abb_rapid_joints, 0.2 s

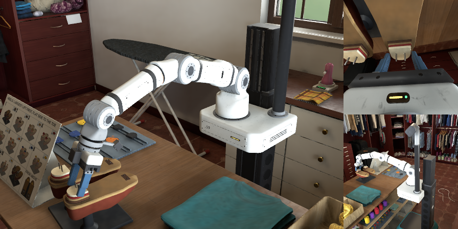R joints -9 64 39 -8 54 19, 890 101 171, 42 -6 -91, 12 99 -1, 58. Torso joints 505. Base. Camera 1305 980 806, -61 -68 -41, -74 68 -2
MoveAbsJ [-8.8,63.9,38.6,-8.5,53.8,19.2], vmax, fine, tool0;
g_MoveTo 57.6;
Set_torso [505.0];
Set_base [0.0,0.0,0.0];

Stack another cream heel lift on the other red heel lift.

MoveAbsJ [-8.8,64.0,38.5,-8.5,53.9,19.2], vmax, fine, tool0;
g_MoveTo 62.8;
